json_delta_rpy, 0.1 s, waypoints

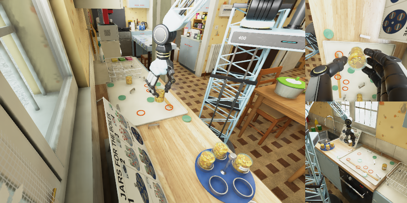R 510 -386 216, 1 -1 -100, 73 -69 2, 53, tips 0 -37 176, 30 30 177, 0 39 179, -30 29 177. Camera 1113 -154 589, -75 -34 -57, -43 90 2

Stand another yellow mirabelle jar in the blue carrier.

{"arm": {"position": {"x": 37.2, "y": 53.8, "z": 8.9}, "rotation": {"roll": 1.0, "pitch": 0.7, "yaw": 2.7}, "grip": 0.25, "thumb": {"thumb_x": 0.0, "thumb_y": 7.4, "thumb_z": -1.7}, "index": {"index_x": 0.0, "index_y": 0.1, "index_z": -0.1}, "middle": {"middle_x": 0.0, "middle_y": -12.5, "middle_z": -2.1}, "ring": {"ring_x": 0.0, "ring_y": -0.7, "ring_z": -0.1}}}
